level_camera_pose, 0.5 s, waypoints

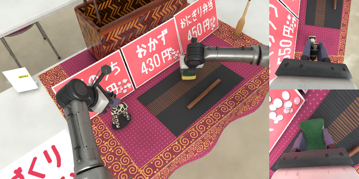R 192 774 694, 1 91 41, 100 0 -1, 50. L -128 629 430, 52 77 38, 59 0 -81, 22. Camera 1509, -6 80 60, 100 8 0
R548693424501591541600500499050 L468657358552577538559500419022

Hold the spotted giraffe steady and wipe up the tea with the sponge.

R548694424500591540600500499094 L468657358552577538559500419076
